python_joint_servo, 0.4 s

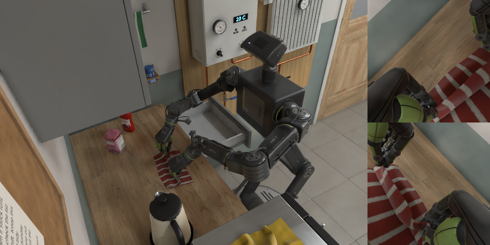R joints 36 40 -34 114 44 -76 23, 502 -162 967, 5 8 -100, 92 39 8, 0, tips 18 46 121, 21 59 126, 3 53 124, -13 49 122, -28 52 110. L joints 92 25 -106 103 47 -58 80, 521 2 968, 6 -7 -100, -96 29 -7, 0, tips 15 -39 125, 19 -51 126, 2 -47 125, -13 -47 122, -28 -49 109. Torso joints 470. Base. Camera 802 875 2002, -29 -73 -62, -90 43 -9
right.servo_j([0.636, 0.698, -0.594, 1.988, 0.775, -1.329, 0.394])
right.gripper.move(0.000)
right.move_thumb(0.018, 0.046, 0.121)
right.move_index(0.021, 0.059, 0.126)
right.move_middle(0.003, 0.053, 0.124)
right.move_ring(-0.013, 0.049, 0.122)
right.move_little(-0.028, 0.052, 0.110)
left.servo_j([1.600, 0.430, -1.842, 1.802, 0.812, -1.018, 1.396])
left.gripper.move(0.000)
left.move_thumb(0.015, -0.039, 0.125)
left.move_index(0.019, -0.051, 0.126)
left.move_middle(0.002, -0.047, 0.125)
left.move_ring(-0.013, -0.047, 0.122)
left.move_little(-0.028, -0.049, 0.109)
torso.move(0.470)
base.move(0.000, 0.000, 0.000)

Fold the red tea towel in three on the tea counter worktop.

right.servo_j([0.745, 0.658, -0.598, 1.901, 0.825, -1.390, 0.358])
right.move_thumb(0.018, 0.064, 0.112)
right.move_index(0.020, 0.040, 0.119)
right.move_middle(0.004, 0.047, 0.122)
left.servo_j([1.644, 0.408, -1.812, 1.707, 0.944, -0.999, 1.278])
left.gripper.move(0.001)
left.move_thumb(0.019, -0.071, 0.110)
left.move_index(0.020, -0.033, 0.118)
left.move_middle(0.004, -0.040, 0.121)
